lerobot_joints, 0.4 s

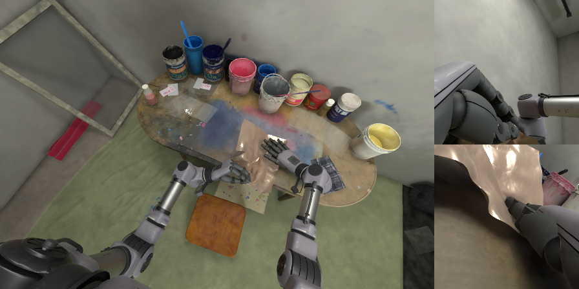R joints 23 0 69 55 -66 -73, 584 -102 458, 19 32 -93, 45 81 37, 30, tips 56 104 74, 30 144 97, 5 154 102, -20 145 97, -45 124 84. L joints -5 -1 92 112 -67 -65, 408 -10 586, 8 -98 -18, -59 10 -80, 0, tips 13 -38 125, 20 -48 125, 5 -49 126, -12 -43 56, -28 -40 51. Torso joints 156. Base. Camera 215 26 1247, 38 18 -91, 42 -91 0
{"right_j1.pos": 22.9, "right_j2.pos": -0.3, "right_j3.pos": 68.5, "right_j4.pos": 54.5, "right_j5.pos": -65.7, "right_j6.pos": -72.6, "right_grip.pos": 31, "right_thumb_x.pos": 55.8, "right_thumb_y.pos": 103.8, "right_thumb_z.pos": 74.5, "right_index_x.pos": 30.4, "right_index_y.pos": 143.8, "right_index_z.pos": 96.8, "right_middle_x.pos": 5.0, "right_middle_y.pos": 153.9, "right_middle_z.pos": 101.5, "right_ring_x.pos": -20.1, "right_ring_y.pos": 144.8, "right_ring_z.pos": 97.4, "right_little_x.pos": -44.6, "right_little_y.pos": 123.6, "right_little_z.pos": 83.8, "left_j1.pos": -5.1, "left_j2.pos": -0.7, "left_j3.pos": 92.1, "left_j4.pos": 112.5, "left_j5.pos": -66.6, "left_j6.pos": -65.4, "left_grip.pos": 0, "left_thumb_x.pos": 13.5, "left_thumb_y.pos": -37.8, "left_thumb_z.pos": 125.3, "left_index_x.pos": 20.5, "left_index_y.pos": -48.1, "left_index_z.pos": 124.9, "left_middle_x.pos": 5.0, "left_middle_y.pos": -48.9, "left_middle_z.pos": 125.9, "left_ring_x.pos": -11.8, "left_ring_y.pos": -43.3, "left_ring_z.pos": 55.7, "left_little_x.pos": -27.8, "left_little_y.pos": -40.2, "left_little_z.pos": 50.8, "t1.pos": 155.9, "forward.pos": 0.0, "left.pos": 0.0, "turn_left.pos": 0.0}

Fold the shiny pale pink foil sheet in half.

{"right_j1.pos": 22.7, "right_j2.pos": -0.4, "right_j3.pos": 68.9, "right_j4.pos": 53.8, "right_j5.pos": -65.8, "right_j6.pos": -72.1, "right_grip.pos": 28, "right_thumb_x.pos": 54.8, "right_thumb_y.pos": 103.8, "right_thumb_z.pos": 73.5, "right_index_x.pos": 30.3, "right_index_y.pos": 142.2, "right_index_z.pos": 96.4, "right_middle_x.pos": 5.0, "right_middle_y.pos": 151.5, "right_middle_z.pos": 104.4, "right_ring_x.pos": -20.0, "right_ring_y.pos": 144.7, "right_ring_z.pos": 97.0, "right_little_x.pos": -44.2, "right_little_y.pos": 123.8, "right_little_z.pos": 84.2, "left_j1.pos": -4.4, "left_j2.pos": -0.1, "left_j3.pos": 85.1, "left_j4.pos": 117.9, "left_j5.pos": -71.8, "left_j6.pos": -75.6, "left_grip.pos": 0, "left_thumb_x.pos": 17.6, "left_thumb_y.pos": -62.2, "left_thumb_z.pos": 115.7, "left_index_x.pos": 19.7, "left_index_y.pos": -37.2, "left_index_z.pos": 120.6, "left_middle_x.pos": 5.0, "left_middle_y.pos": -36.9, "left_middle_z.pos": 119.2, "left_ring_x.pos": -11.6, "left_ring_y.pos": -42.8, "left_ring_z.pos": 55.6, "left_little_x.pos": -27.4, "left_little_y.pos": -39.8, "left_little_z.pos": 51.0, "t1.pos": 155.8, "forward.pos": 0.0, "left.pos": -0.1, "turn_left.pos": 0.0}
